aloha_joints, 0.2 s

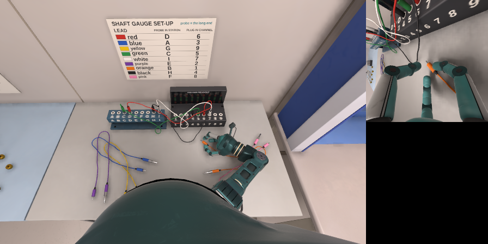R joints 59 24 49 87 -99 74, 459 -211 897, 58 50 -65, -49 -42 -76, 30, tips 0 -23 152, 20 11 153, -20 12 152. Torso joints 763. Base. Camera 101 -14 1646, 55 -11 -83, -20 -98 0
[1.035, 0.423, 0.861, 1.515, -1.734, 1.283, 0.20, 0.000, -0.023, 0.152, 0.020, 0.011, 0.153, -0.020, 0.012, 0.152, 0.763, 0.000, 0.000, 0.000]

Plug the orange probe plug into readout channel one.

[1.014, 0.446, 0.770, 1.512, -1.709, 1.213, 0.20, 0.000, -0.023, 0.153, 0.020, 0.011, 0.153, -0.021, 0.011, 0.152, 0.763, 0.000, 0.000, 0.000]
